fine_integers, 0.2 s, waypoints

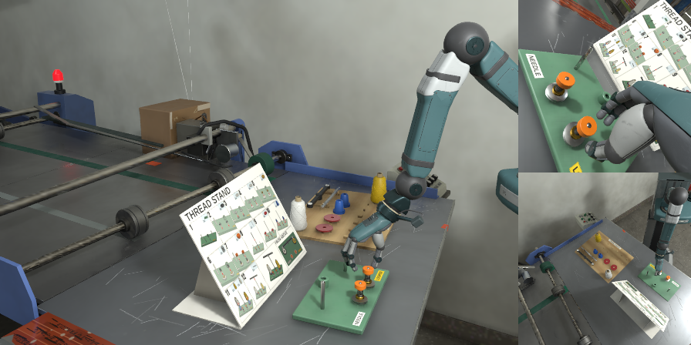R 525 -33 73, 0 0 -100, 99 -10 0, 36, tips 15 21 124, 24 72 125, 6 73 126. Base. Camera 1010 1163 757, -17 -93 -32, -98 18 -2
52504,-3274,7341,23294,21055,9,3625,1537,2108,12418,2377,7203,12495,629,7263,12551,0,0,0

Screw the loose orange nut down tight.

53379,-530,7415,22670,21719,15,3590,1538,2048,12410,2373,7241,12524,655,7198,12532,5,-1,2
